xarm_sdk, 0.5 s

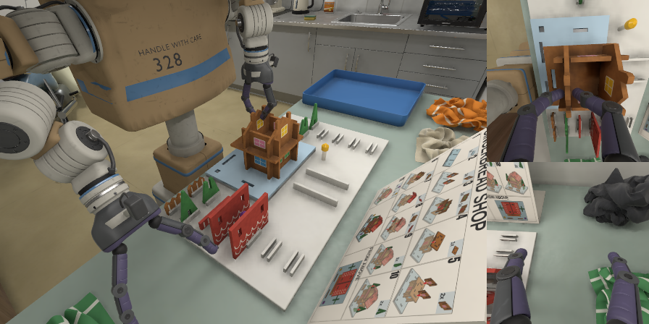R 434 -377 160, 67 0 -74, 0 -100 0, 126, tips 0 -75 146, 0 74 146. L 259 80 185, 0 1 -100, 100 0 0, 12, tips 0 15 145, 0 -13 145. Base. Camera 654 -454 528, -52 60 -61, 78 62 -7
right.set_servo_cartesian([433.9, -376.7, 160.2, 179.9, -42.0, 0.3])
right.set_gripper_position(850)
right.move_thumb(0.0, -74.6, 146.1)
right.move_index(0.0, 74.3, 146.3)
left.set_servo_cartesian([258.5, 80.3, 184.6, -179.9, -0.6, 89.9])
left.set_gripper_position(79)
left.move_thumb(0.0, 15.0, 145.1)
left.move_index(0.0, -13.3, 145.1)
base.move(0.0, 0.0, 0.0)

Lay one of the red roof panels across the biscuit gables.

right.set_servo_cartesian([433.8, -376.9, 160.3, 179.9, -42.1, 0.3])
right.move_thumb(0.0, -74.2, 146.2)
right.move_index(0.0, 73.9, 146.6)
left.set_servo_cartesian([259.0, 79.9, 189.5, -179.9, -0.6, 89.8])
left.set_gripper_position(130)
left.move_thumb(0.0, 18.0, 146.1)
left.move_index(0.0, -17.6, 146.1)
